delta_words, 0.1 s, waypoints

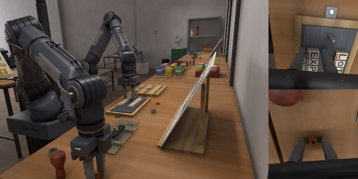R -113 342 442, 0 100 0, 37 0 93, 38. L -40 330 1056, 0 100 0, 92 0 -39, 36. Base. Camera 361, -1 26 97, 100 4 0

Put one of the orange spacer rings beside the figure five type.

R down 3 tipaway 0 L up 1 tipaway 0 B500500500
